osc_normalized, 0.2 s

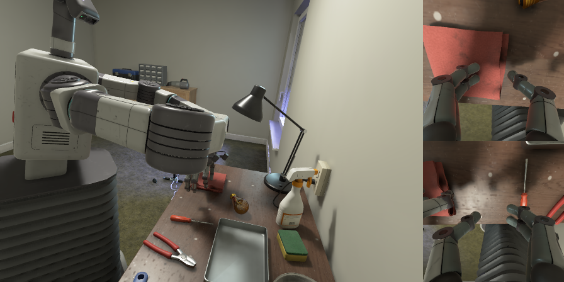R 417 -276 863, 0 0 -100, -68 -73 0, 45, tips 0 -32 145, 12 31 146, -12 31 146. L 533 -196 804, 4 -5 -100, -68 -73 1, 49, tips 0 34 145, 12 -32 147, -12 -32 147. Camera 49 -885 1297, 54 77 -35, 83 -54 9

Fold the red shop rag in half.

[0.000, 0.000, 0.000, 0.000, 0.000, 0.000, 0.28, 0.000, 0.000, 0.000, 0.000, 0.000, 0.000, 0.000, 0.000, 0.000, -0.016, -0.015, 0.085, 0.000, 0.000, 0.000, 0.23, 0.000, 0.000, 0.000, 0.000, 0.000, 0.000, 0.000, 0.000, 0.000]
